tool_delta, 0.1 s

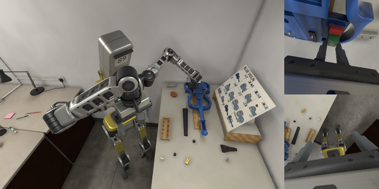R -62 436 329, 0 100 0, -83 0 -56, 110. L 384 810 1040, 8 73 67, -98 -6 18, 25. Base. Camera 931, -6 66 75, 100 9 0

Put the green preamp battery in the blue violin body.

R500500500 L503500503499501501475 B500500500
